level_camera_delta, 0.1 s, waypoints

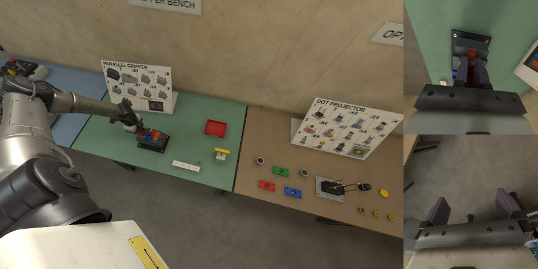R 469 532 -236, 0 100 0, 71 0 -71, 94. L -353 811 421, 0 100 0, 25 0 97, 16. Base. Head 45 64. Camera 941, 0 90 44, 100 0 0

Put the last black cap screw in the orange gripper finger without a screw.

R500500500 L500474500500500500512 B500500500 E497500
